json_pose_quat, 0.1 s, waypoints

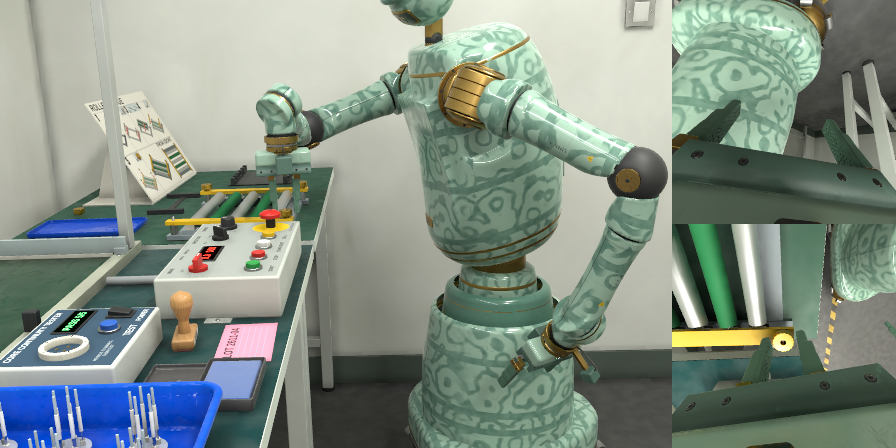R 488 84 823, 0 0 -100, -100 -1 0, 33. L 28 258 485, 23 -59 -77, 93 37 -1, 110. Base. Camera 547 1545 1165, -11 -96 -25, -99 12 -4
{"right": {"position": [0.488, 0.084, 0.823], "rotation": [0.001, 0.711, -0.703, -0.001], "gripper": 0.033}, "left": {"position": [0.028, 0.258, 0.485], "rotation": [0.276, 0.528, 0.780, -0.192], "gripper": 0.110}, "base": [0.000, 0.000, 0.000]}

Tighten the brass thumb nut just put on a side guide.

{"right": {"position": [0.487, 0.085, 0.823], "rotation": [0.001, 0.786, -0.618, -0.001], "gripper": 0.015}, "left": {"position": [0.028, 0.259, 0.485]}}
